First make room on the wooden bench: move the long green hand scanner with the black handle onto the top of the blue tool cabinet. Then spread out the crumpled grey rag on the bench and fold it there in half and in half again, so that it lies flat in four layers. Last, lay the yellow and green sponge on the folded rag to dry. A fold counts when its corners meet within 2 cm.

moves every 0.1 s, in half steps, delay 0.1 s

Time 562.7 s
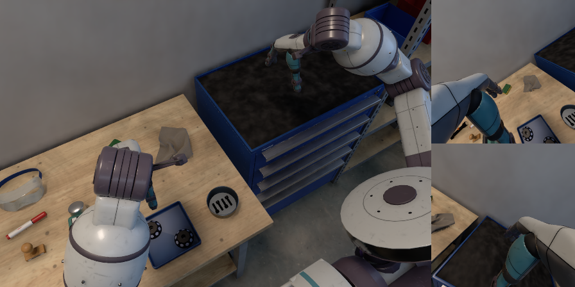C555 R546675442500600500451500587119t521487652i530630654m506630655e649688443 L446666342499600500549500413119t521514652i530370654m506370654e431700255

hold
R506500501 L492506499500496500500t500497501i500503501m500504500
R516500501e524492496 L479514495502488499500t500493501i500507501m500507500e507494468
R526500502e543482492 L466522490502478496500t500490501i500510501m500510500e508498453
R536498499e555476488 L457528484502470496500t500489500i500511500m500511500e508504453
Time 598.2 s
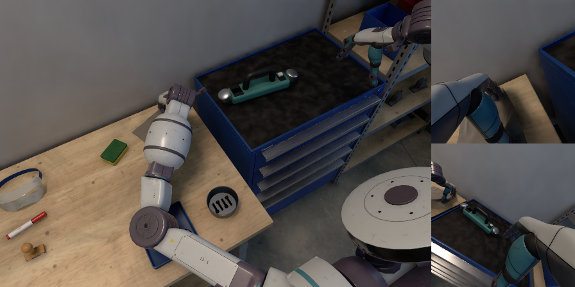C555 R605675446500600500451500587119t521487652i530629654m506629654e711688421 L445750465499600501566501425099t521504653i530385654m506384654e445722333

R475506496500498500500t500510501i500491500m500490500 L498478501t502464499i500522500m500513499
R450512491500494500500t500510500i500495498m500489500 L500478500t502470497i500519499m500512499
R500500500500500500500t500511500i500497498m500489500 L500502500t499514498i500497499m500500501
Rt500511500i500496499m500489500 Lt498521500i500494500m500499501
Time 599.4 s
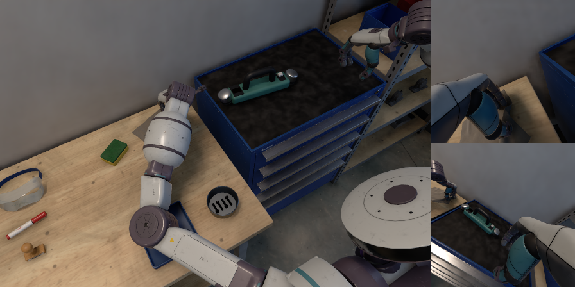C555 R601676446500600500449500586047t521524653i530594655m506589655e708687423 L445747465499600501566501425035t521472653i530419655m506415655e445721333

R417532500500490500500t500509500i500489500m500489500e454494528 L497482502t500489500i500506500m500506500
R404538499500488500500t500510500i500489500m500489500 L498478501t500489500i500504500m500506500
R401536499500488500500t500510500i500489500m500495500 L499476498t501492498i500508498m500504499
R398536498500486500500t500509500i500494500m500496500 L499476496t502481493i500516494m500510496
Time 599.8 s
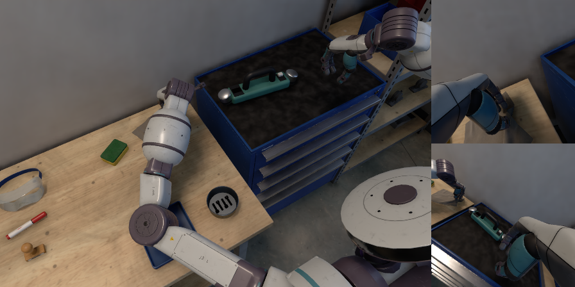C555 R583682446500600499443501582022t521535653i530580655m506575655e695687431 L445743465499600501566501425014t521460654i530426655m506424655e446719334

R397538499501486502500t500504500i500495500 L499480491t500499500i500499500m500502500
R398538498501486502500t500500499i500498500m500499500e432502528 L497484482498502501500t500496499i499500500m500501499
R400538500501488502500t500504499i500495499m500498499 L494488475498504501500t501491498i499504499m500502500
R398536498501488502500t500502500i500499500m500500499 L494492467t500504502i500496502m500498501e484494470
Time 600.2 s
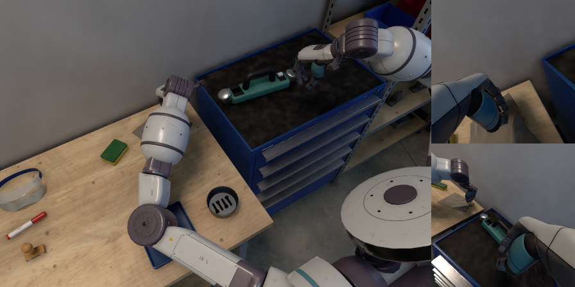C555 R561691445501600499435501576013t522541653i530574655m506573655e679687438 L445739462499600501565501424003t522453651i529431653m506429653e444717331

R398538498501486502500 L494496463499502498500
R398538498501486502500m500501500 L495498462499504498500
R400538500501488502500 L494500460499504498500i500498500
R400538500501488502500 L494498460499504498500
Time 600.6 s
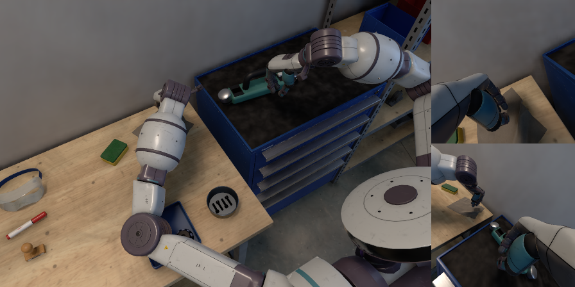C555 R539698445501600500428501569010t522543653i530573655m506573654e661689442 L443738454499600500564501423009t522457653i530427655m506427654e440718324

R398538498501486502500 L494498460
R400536500501486502500e423512508 L494498460500504500500
R400538500501486502500e425508504 L494498460
R400538500500488503500e421514502 L494498460499504498500
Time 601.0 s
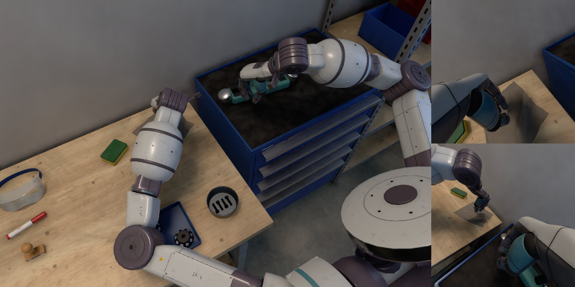C555 R517707445501600500421501561010t522543653i530573655m506573654e643692444 L442738446499600501562501421010t522457654i529427655m506427655e437718315

R400536500500488503500 L494498460
R400538500501486502500 L494500460499504498500
R398536501502486503500 L492498461
R400538500502488503500 L495500462499504498500
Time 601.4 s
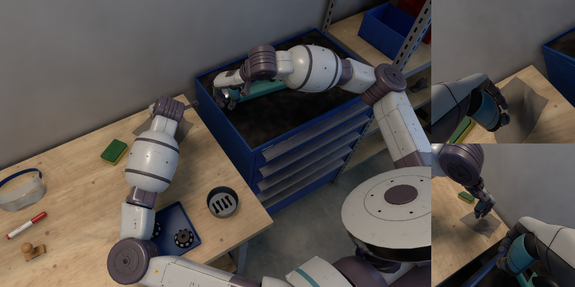C555 R495715445501600499415502553010t522543653i530573655m506573654e624695444 L441737437499600500559501420010t522457654i529427655m506427655e434719307

R402540503501488502500 L495498465
R404546514501488502500 L496498466499502498500
R408552526501488502500 L495498472500502500500e491492467
R417554532501490502500 L496498476500502500500
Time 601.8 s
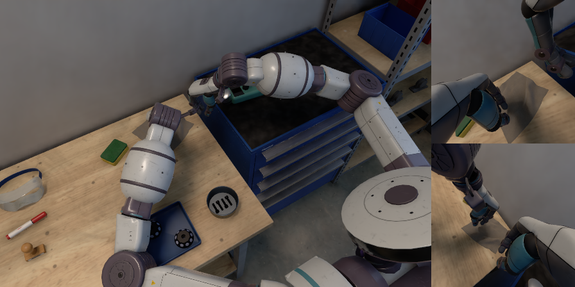C555 R473724446501600499411502545010t522543653i530573655m506573654e605700440 L440737429500600500558500418010t522457654i529427655m506427655e432719299

R426556537502492503500 L497498478499502498500
R440548537502494503500 L500500483
R459536529501496502500 L498500487
R477522519 L497498492
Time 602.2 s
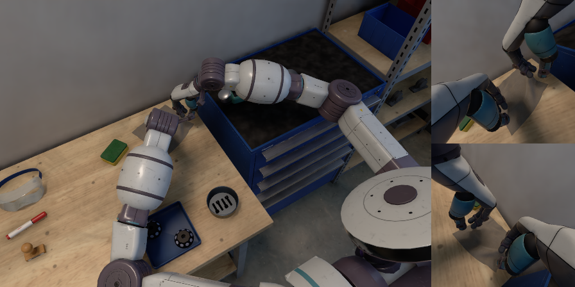C555 R458735453501600499408502539010t522543653i530573655m506573654e593705436 L439737425500600500557500418010t522457654i529427655m506427655e431718295

R492508510 L499498496500502500500
R500500503502500503500
R501498502
hold
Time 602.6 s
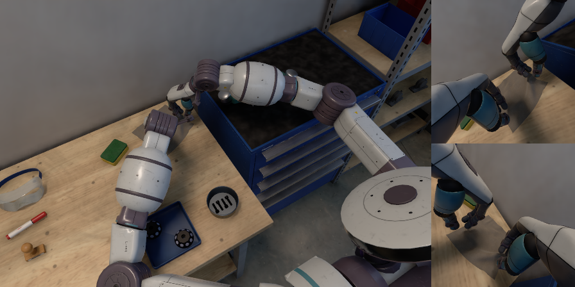C555 R456737455500600500408500539010t522543653i530573655m506573654e593706435 L439737424500600500556500417010t522457654i529427655m506427655e431718295

hold
R508518501500498500500 L500518500
R516534501 L500536500
R518542502500498500500 L501544502
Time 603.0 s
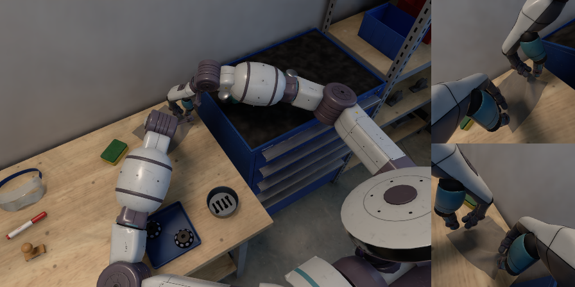C555 R458740455500600500408500538010t522543653i530573655m506573654e595708436 L439739424500600500556500417010t522457654i529427655m506427655e431720294

R516540501 L501542502
R510534500 L500534500
R506528501 L499526498
R502526499499498498500 L500524497
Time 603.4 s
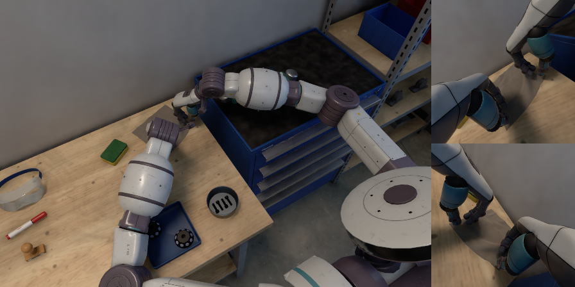C555 R460747455500600500407500538010t522543653i530573655m506573654e598712438 L439747424500600500556500417010t522457654i529427655m506427655e431723293

R500524500 L500522500
R500514500500500500500 L500514500
hold
hold
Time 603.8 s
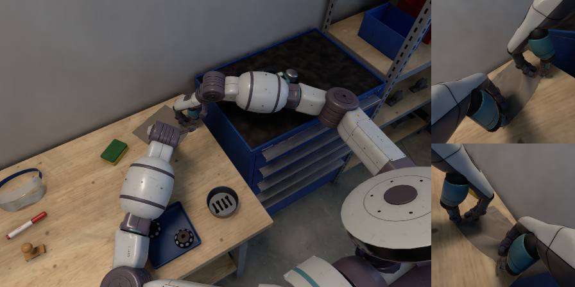C555 R461751455500600500407500537010t522543653i530573655m506573654e598714438 L439750424500600500556500417010t522457654i529427655m506427655e431724292

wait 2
Lt500500499
hold
R498502501
R498504501
R500506500
Lt499500501
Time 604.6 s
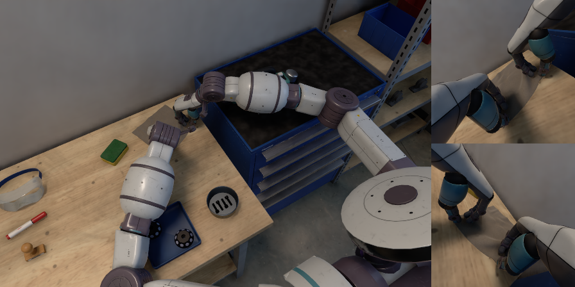C555 R461752455500600500407500537010t522543653i530573655m506573654e598714438 L439750424500600500556500417010t522457653i529427654m506427654e431724292

R500502500 Li501500500
hold
Lt500501500
hold
Li499500500
R500504500
R500506500
hold
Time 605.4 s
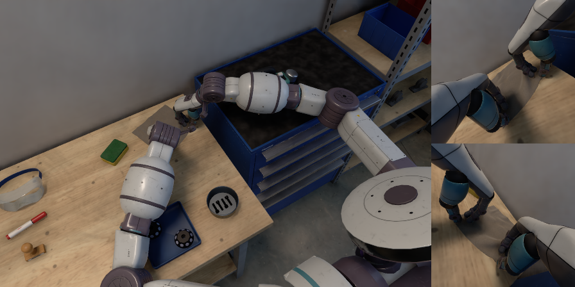C555 R461752455500600500407500537010t522543653i529573655m506573654e599714438 L439750424500600500556500417009t521457653i529427654m506427655e431724292

R498506501i501500499
Lt500502501
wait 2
Ri499500501
R505506489500502500500 L501506492
R514506471500506500500 L507506478500502500500
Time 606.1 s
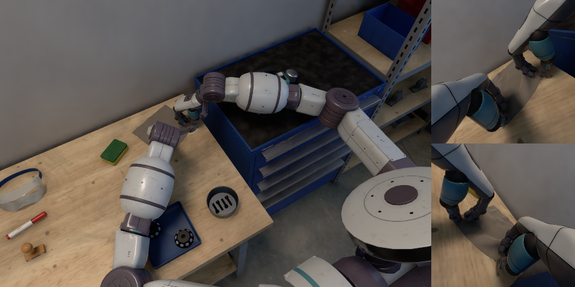C555 R461752455500600500407500537010t521543653i530573654m506573654e599714438 L439750424500600500556500417009t521457653i529427654m506427655e431724292

R521506456500510500500t500499500 L512504465500504500500
R526506450500512500500 L516504457500506500500t499503501
R528506449499512498500 L515504455500506500500
R526504447499512498500i501499500 L516504457499506498500t499503500
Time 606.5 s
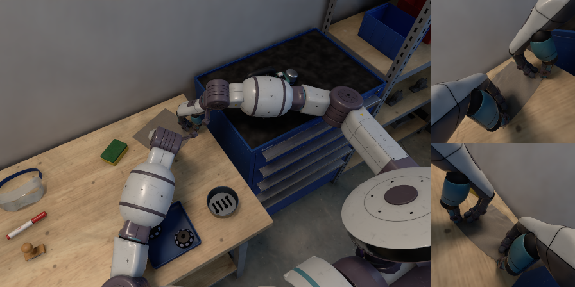C555 R465752446499600500410499544010t521543653i529574655m506573654e604714440 L442750417500600501554501416009t521456653i529427654m506427655e430724283

R526506447499514498500t500499501 L516504457497506500500t499503500
R526506447499512498500 L517504454497506500500
R528506446500512497500 L517504454499508498500
R528506446500512497500t501497500i500500499 L515504455500508500500t500503501
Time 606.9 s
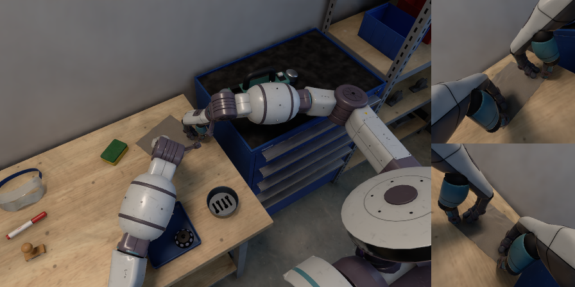C555 R471752434499600500415499552008t521545653i530573655m506573654e608713441 L445750407500600500550500413010t521458653i529427654m506427655e430724274

R525506446499512498500 L516504457500506500500
R526504447499514498500t501496501 L518504456499506498500
R526504447499514498500t501496501 L517504454499506498500t501502500
R526504447499512498500i500501501 L517504454499506498500
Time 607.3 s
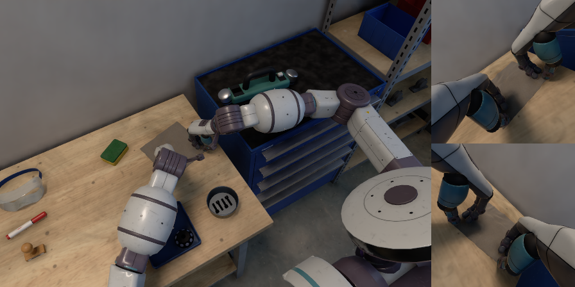C555 R477752423500600500420499560009t521543653i530573654m506573654e609712441 L449750398499600500545500411010t521458653i529427654m506427655e430722264

R528506446499512498500t501503499i499499500m500499500 L515504455499506498500
R526504447500512497500t501507498i499496499m500498500 L516504457499506498500
R523504449500512497500 L516504460500506500500
R521504456499510498500 L512504465500506500500t500501501i501500500
